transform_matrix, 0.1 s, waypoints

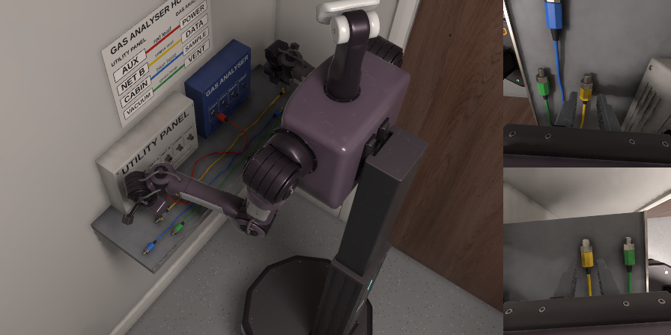R 473 -422 43, 0 -24 -97, -100 -2 1, 28. L 464 248 42, 0 -24 -97, 100 2 0, 28. Base. Camera -293 791 1531, 35 -47 -81, -79 -61 1
right matrix: 0.020 -1.000 0.000 0.473 -0.970 -0.019 -0.241 -0.422 0.241 0.005 -0.970 0.043; gripper: 0.028
left matrix: -0.019 1.000 0.001 0.464 0.970 0.019 -0.241 0.248 -0.241 -0.004 -0.971 0.042; gripper: 0.028
base: 0.000 0.000 0.000

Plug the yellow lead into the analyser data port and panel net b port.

right matrix: 0.036 -0.999 0.003 0.472 -0.971 -0.036 -0.236 -0.425 0.236 0.006 -0.972 0.033
left matrix: -0.016 1.000 -0.001 0.463 0.971 0.015 -0.240 0.246 -0.240 -0.005 -0.971 0.033
base: 0.000 0.000 0.001
